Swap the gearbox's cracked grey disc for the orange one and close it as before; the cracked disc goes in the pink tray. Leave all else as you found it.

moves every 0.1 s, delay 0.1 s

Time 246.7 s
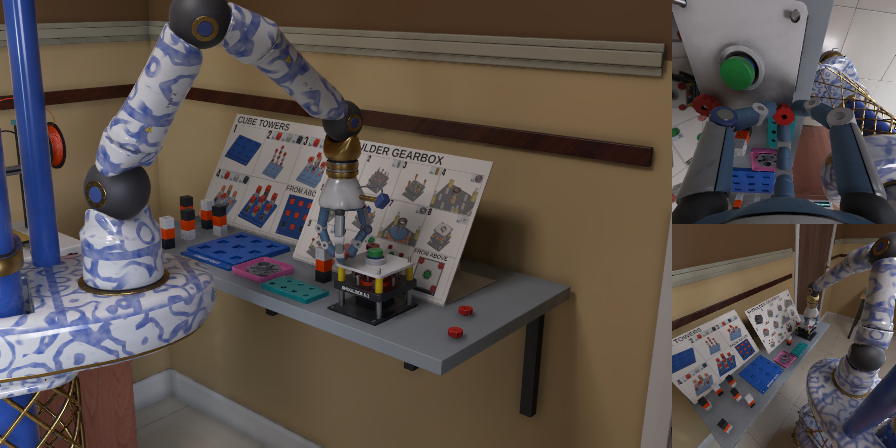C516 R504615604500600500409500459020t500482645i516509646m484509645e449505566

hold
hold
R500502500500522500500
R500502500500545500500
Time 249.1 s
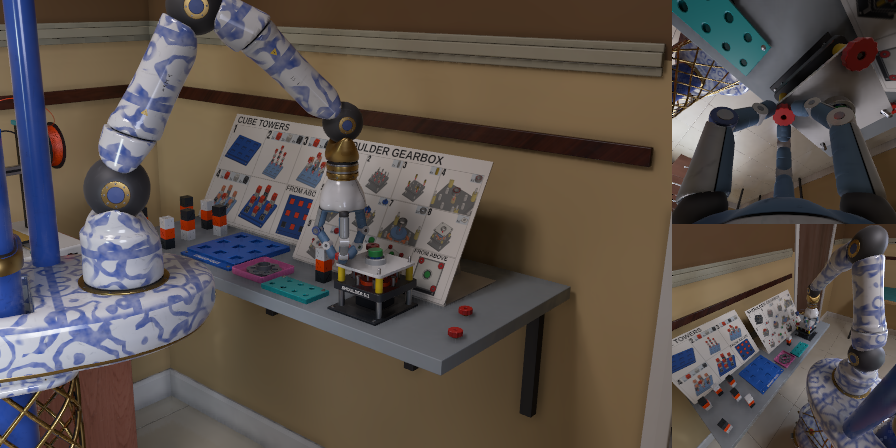C516 R504615604500600500580500440020t500482645i516509646m484509645e442501589

R500500500500555500500
R500500500500555500500
R500500500500555500500
R500500500500555500500e499501505
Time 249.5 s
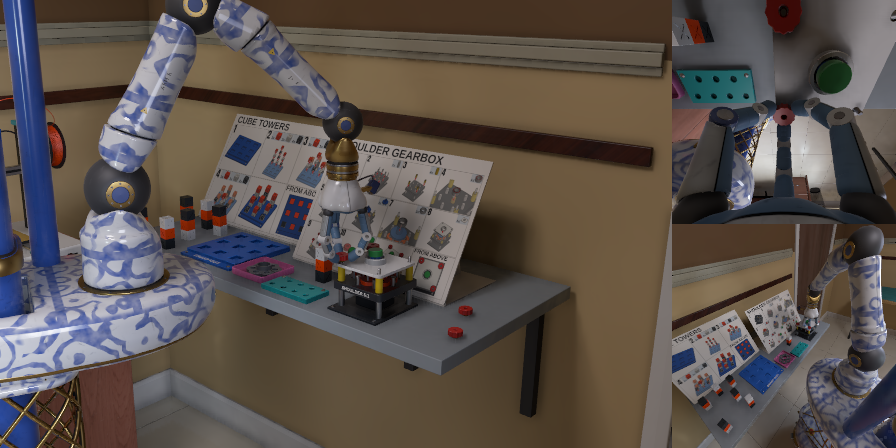C516 R504615604500600500511500401020t500482645i516509646m484509645e441501593

R500500500500555500500
R500500500500555500500t500510496m513490492
R500500500500555500500
R500500500500555500500
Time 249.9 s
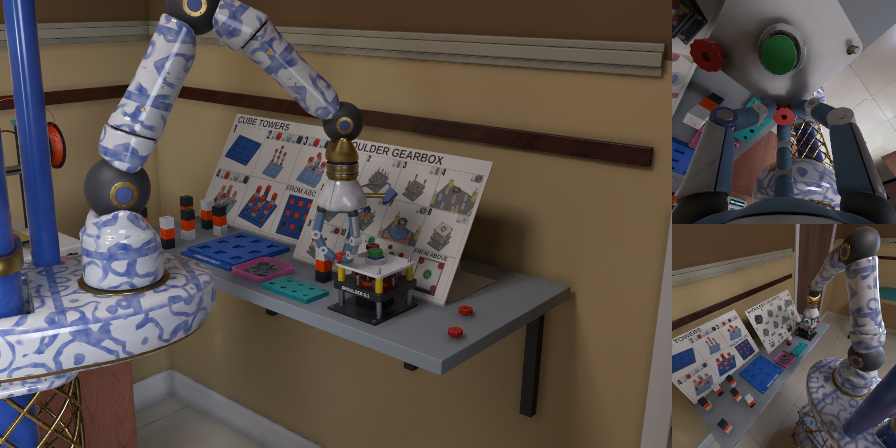C516 R504615604500600501435500424020t500481646i516509646m484509645e441501596

R501500500500555500500
R501500500500552500500t500508497i489494495m510493495
R500500500499537500500t500503499i496498498m504498498e498503514
R500500500499516500500t500499500i501500500m499500500e497504518
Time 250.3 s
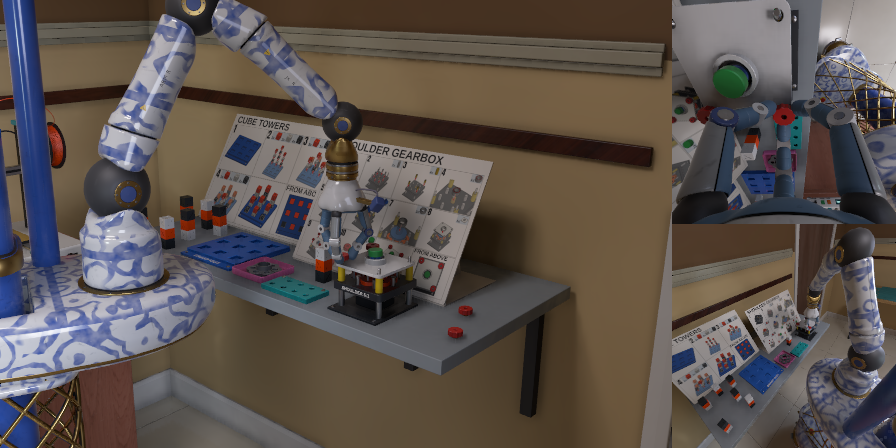C516 R504615604500600500401500485021t500481646i516509646m484509646e440502601

R500500500500485500500t500498500m499500500e498503514
R500500500500459500500t500498500i501501500m498500500
R500500499500447500500t500498500i502501500m498501500
R500500499500444500500t500495500i505502500m496503500
